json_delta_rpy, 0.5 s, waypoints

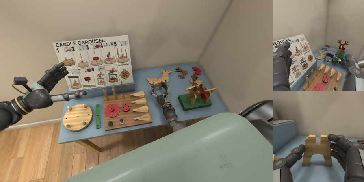R 539 -359 67, 99 -13 0, -13 -99 11, 59, tips 0 -41 144, 23 31 146, 0 36 146, -23 37 146. L 476 97 414, 36 -93 -7, -93 -36 -5, 126, tips 0 76 145, 23 -74 147, 0 -74 147, -23 -74 147. Base. Camera 118 -26 778, 51 -20 -83, -37 -93 0

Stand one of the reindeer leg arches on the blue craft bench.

{"right": {"position": {"x": 0.0, "y": 0.5, "z": 0.3}, "rotation": {"roll": 0.1, "pitch": 0.2, "yaw": 0.0}, "grip": 0.48, "thumb": {"thumb_x": 0.0, "thumb_y": -1.0, "thumb_z": 0.0}, "index": {"index_x": 0.0, "index_y": 1.7, "index_z": -0.2}, "middle": {"middle_x": 0.0, "middle_y": 1.8, "middle_z": -0.1}, "ring": {"ring_x": 0.0, "ring_y": 1.9, "ring_z": -0.2}}, "left": {"position": {"x": 0.3, "y": -0.2, "z": -0.2}}, "base": {"forward": 0.0, "left": -0.1, "turn_left": 0.0}}
